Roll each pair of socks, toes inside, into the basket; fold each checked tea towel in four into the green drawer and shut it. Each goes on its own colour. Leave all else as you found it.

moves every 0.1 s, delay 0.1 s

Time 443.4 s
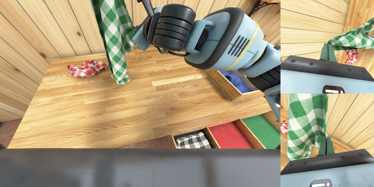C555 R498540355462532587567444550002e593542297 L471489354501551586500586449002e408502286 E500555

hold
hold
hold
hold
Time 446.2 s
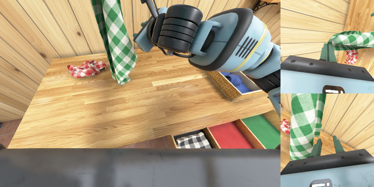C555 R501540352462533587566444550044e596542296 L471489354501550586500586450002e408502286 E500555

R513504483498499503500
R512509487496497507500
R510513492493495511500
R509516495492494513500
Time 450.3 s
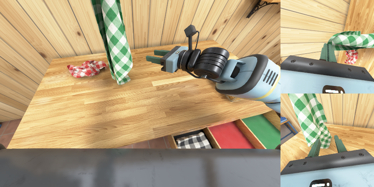C555 R513559343427527563565500576046e622561276 L471489354501550586500586450002e408502286 E500555

hold
hold
hold
R492499511501493501500
R485497520501486502500e494470514
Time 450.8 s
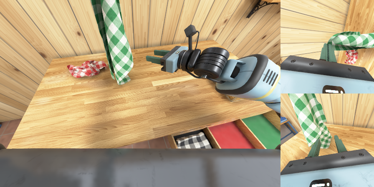C555 R513559343427527563565500576046e622561276 L471489354501550586500586450002e408502286 E500555

R487496521501487503500e494463515
R492497516502491502500e494474511
R493499513501493502500e491489509
R493497513501493502500e488503509
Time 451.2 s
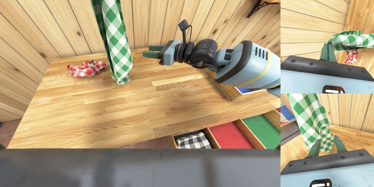C555 R508558350416523549551500586046e619550281 L471489354501551586500586449002e408502286 E500555

R490498515501490502500e481523510
R487498517502488502500e473535512
R485497518502486503500e465532514
R484500517502485504500
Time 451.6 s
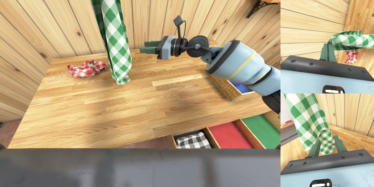C555 R504557357409520537538500592046e610558286 L471489354501550586500586450002e408502286 E500555

R481500515502484505500
R479502512501484505500
R482501508501487504500
R491501504501494502500
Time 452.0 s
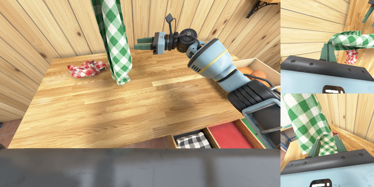C555 R496558364402513515515500599046e592566293 L471489354501550586500586450002e408502286 E500555

R498500501
hold
hold
R500500501500500500500
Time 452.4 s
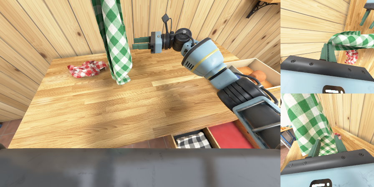C555 R493558365401511509510500600046e586566295 L471489354501550586500586450002e408502286 E500555

hold
hold
hold
hold
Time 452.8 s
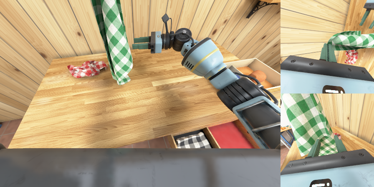C555 R493558365401511509509500600046e586566295 L471489354501550586500586450002e408502286 E500555

hold
R493499501
R485497502
R481497502500500501500
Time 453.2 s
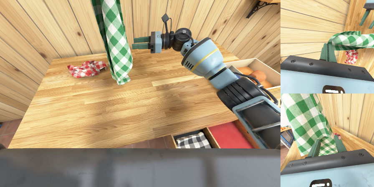C555 R492558365401511510510500600046e585566295 L471489354501550586500586450002e408502286 E500555

R482498501500500501495
R485499501
R487499501500500500489
R490501500
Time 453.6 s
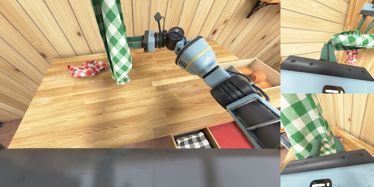C555 R485557366401510509509500600041e580565296 L471489354501550586500586450002e408502286 E500555

R493501500
hold
hold
R500500500500500500491
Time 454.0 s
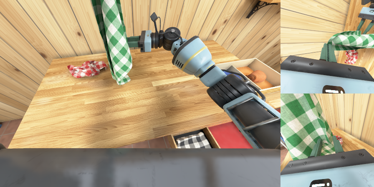C555 R482557366401510509509500600035e577565297 L471489354501550586500586450002e408502286 E500555

hold
R499500500500500500491
hold
R500500500500500500492
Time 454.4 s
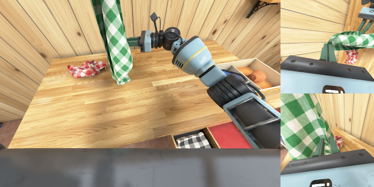C555 R482557366401510509509500600017e577565297 L471489354501550586500586450002e408502286 E500555

hold
R500500500500500500492
hold
hold
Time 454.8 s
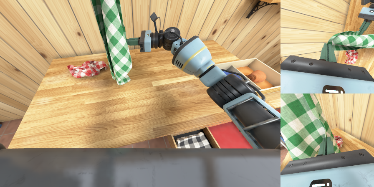C555 R482557366401510509509500600002e577565297 L471489354501550586500586450002e408502286 E500555

hold
hold
hold
hold
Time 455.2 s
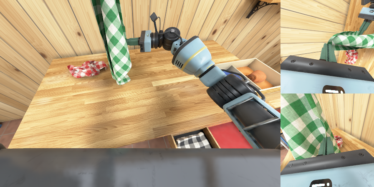C555 R482557366401510509510500600002e577565297 L471489354501550586500586450002e408502286 E500555

hold
R500500499
hold
hold
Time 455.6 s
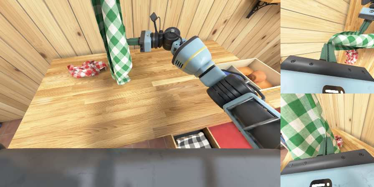C555 R481557366401510509509500600002e577565297 L471489354501550586500586450002e408502286 E500555

hold
hold
hold
hold
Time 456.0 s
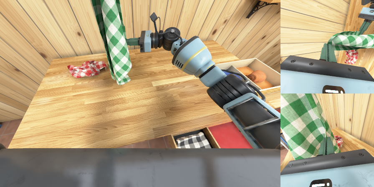C555 R482557366401510509509500600002e577565297 L471489354501550586500586450002e408502286 E500555

hold
hold
hold
hold
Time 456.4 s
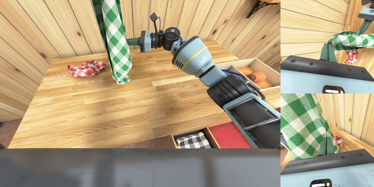C555 R482557366401510509510500600002e577565297 L471489354501550586500586450002e408502286 E500555

hold
hold
hold
hold
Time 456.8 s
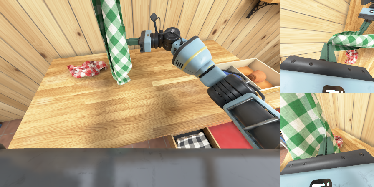C555 R482557366401510509510500600002e577565297 L471489354501550586500586450002e408502286 E500555

hold
hold
hold
hold
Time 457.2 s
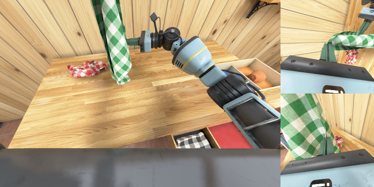C555 R482557366401510509510500600002e577565297 L471489354501550586500586450002e408502286 E500555

hold
hold
R512494498503503494500 L500500502
R524489497506506489500 L500501503
R530487498507507487500
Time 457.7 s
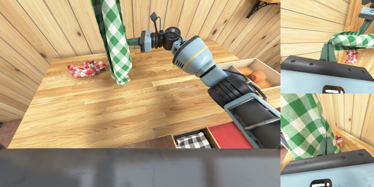C555 R483556365402513511511498599002e580564297 L471489355501550586500586450002e409502286 E500555

R529490498507506487500 L500500500
R529490498507506487500
R530490499507506487500
R530489499508506487500
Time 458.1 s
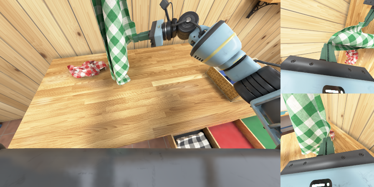C555 R496551365408530523519484597002e595554295 L471490355501550586500586450002e408502286 E500555

R530488498508506487500 L500499500
R528486498507506487500 L499499500
R526483497507507487500 L498500500
R524480496507507487500e516470490
